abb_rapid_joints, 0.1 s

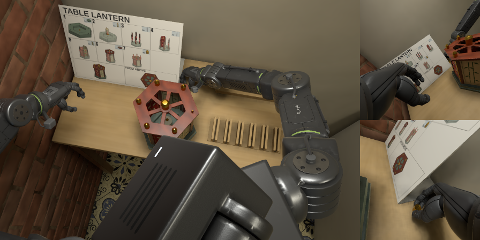R joints 53 33 -97 59 71 -12 29, 571 -170 16, -6 27 -96, 97 22 0, 11, tips 13 27 105, 20 50 106, 6 51 105, -8 34 55, -18 33 49. L joints 75 64 -94 102 104 -30 -15, 516 199 260, -4 -27 -96, -74 66 -15, 30, tips 13 -17 105, 20 -60 106, 5 -60 105, -8 -34 56, -18 -33 50. Torso joints 878. Base. Camera 81 29 1063, 32 -11 -94, -34 -94 0
T_ROB_R: MoveAbsJ [53.0,32.8,-96.7,59.2,70.6,-12.0,29.2], vmax, fine, tool0;
T_ROB_R: g_MoveTo 10.8;
T_ROB_R: Set_thumb [12.6,27.2,105.0];
T_ROB_R: Set_index [20.3,50.1,105.6];
T_ROB_R: Set_middle [5.6,51.1,105.2];
T_ROB_R: Set_ring [-8.4,33.9,54.6];
T_ROB_R: Set_little [-17.8,33.2,49.5];
T_ROB_L: MoveAbsJ [75.3,64.3,-94.0,102.3,103.9,-30.5,-14.5], vmax, fine, tool0;
T_ROB_L: g_MoveTo 30.4;
T_ROB_L: Set_thumb [12.8,-17.5,105.1];
T_ROB_L: Set_index [20.0,-60.4,105.8];
T_ROB_L: Set_middle [5.1,-60.4,105.3];
T_ROB_L: Set_ring [-8.0,-33.7,55.7];
T_ROB_L: Set_little [-17.9,-33.1,50.0];
Set_torso [877.8];
Set_base [0.0,0.0,0.0];

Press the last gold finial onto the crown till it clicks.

T_ROB_R: MoveAbsJ [53.0,33.0,-96.6,59.5,70.3,-12.1,29.5], vmax, fine, tool0;
T_ROB_R: g_MoveTo 0.0;
T_ROB_R: Set_thumb [12.7,30.3,104.8];
T_ROB_R: Set_index [19.9,48.8,105.0];
T_ROB_R: Set_middle [5.5,50.2,104.6];
T_ROB_R: Set_ring [-8.4,34.0,53.9];
T_ROB_R: Set_little [-17.7,33.2,48.7];
T_ROB_L: g_MoveTo 30.3;
T_ROB_L: Set_thumb [12.9,-17.4,105.2];
T_ROB_L: Set_index [20.0,-60.5,105.8];
T_ROB_L: Set_middle [5.1,-61.1,105.3];
T_ROB_L: Set_little [-17.8,-33.2,50.1];
Set_base [0.1,0.0,0.0];
